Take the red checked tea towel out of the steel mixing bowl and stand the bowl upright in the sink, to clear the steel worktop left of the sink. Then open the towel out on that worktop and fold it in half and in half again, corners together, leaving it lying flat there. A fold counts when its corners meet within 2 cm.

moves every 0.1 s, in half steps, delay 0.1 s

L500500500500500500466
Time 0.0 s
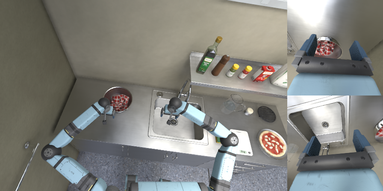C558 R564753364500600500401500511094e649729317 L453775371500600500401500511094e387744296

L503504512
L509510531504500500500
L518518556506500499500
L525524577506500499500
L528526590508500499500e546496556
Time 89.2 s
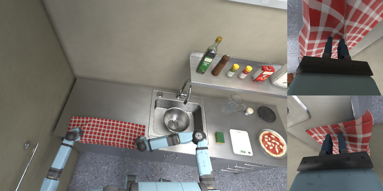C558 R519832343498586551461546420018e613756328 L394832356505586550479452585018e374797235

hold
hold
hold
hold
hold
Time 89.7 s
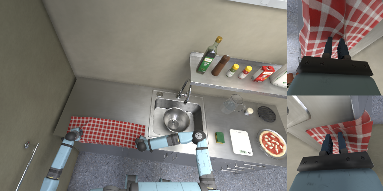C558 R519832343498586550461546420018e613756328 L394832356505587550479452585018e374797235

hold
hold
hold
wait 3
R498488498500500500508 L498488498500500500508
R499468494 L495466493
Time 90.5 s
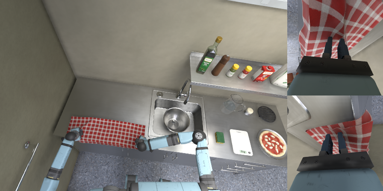C558 R519831343498586550461546420019e613755328 L394831356505587550479452585023e374797234

R501454488508496499500 L487450488510502499500
R502450478519494496500 L482450482520504500500
R501458474527492495500 L474460479528504501500
R501470472529492495500 L470470479532504502500
R503474472531490495500 L470474477534504502500
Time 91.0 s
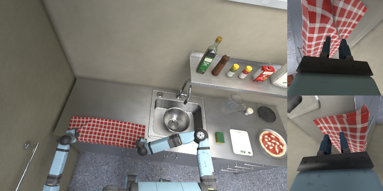C558 R519820338498578563466558426026e612746327 L389820352506577563481439577026e378805227

R505474472531490495500 L471472475534504504500
R503474470531490493500 L469472474534504504500
R503474470533490494500e467472490 L469472474534504502500
R503474472531492495500e469476490 L471472475534504502500
R503474472531492495500e463472488 L472472477534506502500
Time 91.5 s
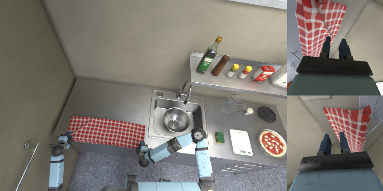C558 R521813330494556583476580444026e605737324 L380812344507553584486417554026e389820213

R503472470531490493500e459472485 L471472475534506502500
R502472468531490493500 L469472472534504502500
R501476470531492495500 L471472475534504504500
R503476474529492495500 L474474477530504503500
R502482480521494496500 L480480482524502501500
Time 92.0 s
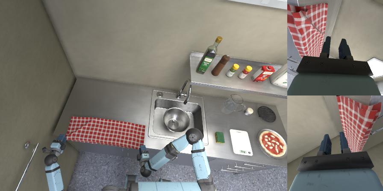C558 R521805321488530595484593468026e594729320 L372804337511524596491404525026e401831207

R502486484514496498500 L485486486518502500500e520520502
R501494492508498499500 L493494493e508508499
L498498498502500500500
hold
L500500502
hold
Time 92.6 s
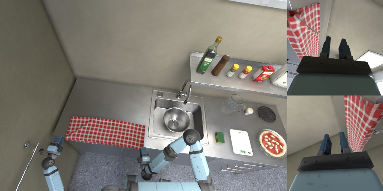C558 R522803319485521597486596477026e589726318 L370801335511514598491402515026e406836208

hold
hold
L500502502
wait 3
R500502500 L500502500
R500512500e502516502 L500512500e500512500
R500526500e504530502 L500528500e498528500
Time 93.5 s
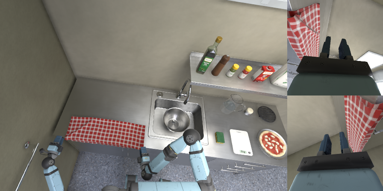C558 R522803319485521597486596477026e589728318 L370802335512514598491402515026e406837208

R500540500e502540500 L500540500e500540500
R500548500e496544500 L500548500e502544500
R500550500e494546501 L500550500e504546498
R500544500e498544500 L500546500e502542500
R500542500e500542500 L500542500e502542500
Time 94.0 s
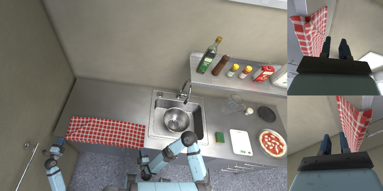C558 R522814319486521597486596477026e588737318 L370813335512514598491402515026e406847208

R500542500e500542500 L500540500e500540500
R500540500e500540500 L500540500e500540500
R500538500e502538500 L500538500e500538500
R500538500e500538500 L500538500e500538500
R500538500e500538500 L500538500e500538500
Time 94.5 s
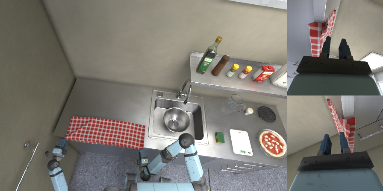C558 R522826319485521597486596477026e588749318 L370824335512514598491402515026e406858208

R500536500e502536500 L500538500e498538500
R500534500e504536498 L500534500e496538500
R500528500e506532499 L500526498e494534501
R500514500e504520498 L500514500e496520502
L500504500
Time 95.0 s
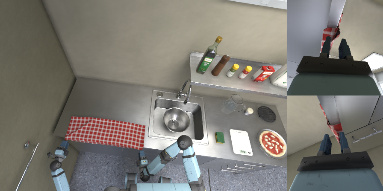C558 R522836319486521597486596477026e589759318 L370834335511514598491402515026e405869208

hold
hold
hold
R500502502 L500502502
R499502510 L499500506
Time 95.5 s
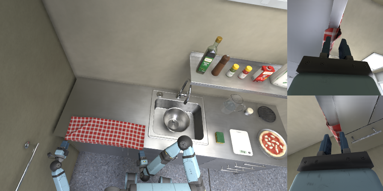C558 R522835319486521597486596477026e589759318 L370834335512514598491402515026e405869208

R496502518 L499500512
R496500522 L500502514
R498500522 L500502514
R498498522 L498502514
R496496520 L498502516
